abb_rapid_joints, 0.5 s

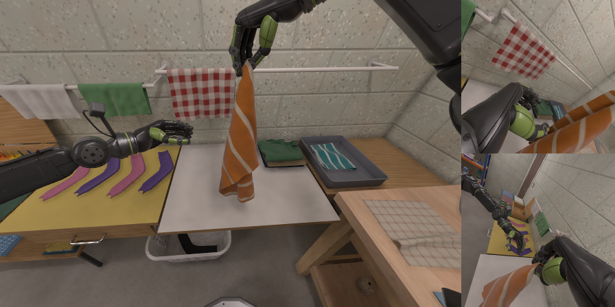R joints 119 29 -74 76 120 -76 -6, 476 -29 518, 4 21 -98, 42 89 20, 0, tips 14 45 121, 22 55 125, 4 56 124, -12 52 122, -27 54 109. L joints 90 71 -90 117 107 -10 64, 498 131 342, 6 -97 -23, -100 -6 0, 44, tips 15 -18 125, 21 -76 125, 4 -76 125, -13 -76 122, -27 -79 110. Torso joints 440. Base. Head 0 40. Camera 108 1 598, 76 0 -65, 0 -100 0
T_ROB_R: MoveAbsJ [118.7,29.4,-74.0,75.9,119.6,-75.6,-5.9], vmax, fine, tool0;
T_ROB_R: g_MoveTo 0.0;
T_ROB_R: Set_thumb [13.9,45.4,121.1];
T_ROB_R: Set_index [21.8,55.4,124.7];
T_ROB_R: Set_middle [3.8,55.5,124.0];
T_ROB_R: Set_ring [-12.5,51.8,121.7];
T_ROB_R: Set_little [-27.4,53.7,109.1];
T_ROB_L: MoveAbsJ [89.7,71.2,-90.5,116.9,107.2,-10.3,64.0], vmax, fine, tool0;
T_ROB_L: g_MoveTo 43.7;
T_ROB_L: Set_thumb [15.2,-17.6,124.8];
T_ROB_L: Set_index [21.0,-76.3,125.4];
T_ROB_L: Set_middle [3.7,-76.4,125.5];
T_ROB_L: Set_ring [-12.6,-76.2,121.5];
T_ROB_L: Set_little [-27.1,-78.9,109.6];
Set_torso [439.6];
Set_base [0.0,0.0,0.0];
Set_head [0.1,40.1];

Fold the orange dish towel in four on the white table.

T_ROB_R: MoveAbsJ [115.4,26.0,-70.0,68.9,127.6,-82.4,-23.2], vmax, fine, tool0;
T_ROB_R: Set_thumb [16.9,55.4,116.9];
T_ROB_R: Set_index [20.6,45.8,120.8];
T_ROB_R: Set_middle [4.1,53.6,123.5];
T_ROB_R: Set_ring [-12.5,52.6,121.7];
T_ROB_L: MoveAbsJ [76.5,70.1,-75.1,112.5,127.7,-18.3,40.2], vmax, fine, tool0;
T_ROB_L: g_MoveTo 42.8;
T_ROB_L: Set_thumb [14.9,-17.1,124.8];
T_ROB_L: Set_index [21.0,-76.2,125.4];
T_ROB_L: Set_middle [3.7,-75.4,125.5];
T_ROB_L: Set_ring [-12.6,-76.9,121.5];
T_ROB_L: Set_little [-27.1,-78.8,109.6];
Set_base [0.0,0.1,0.0];
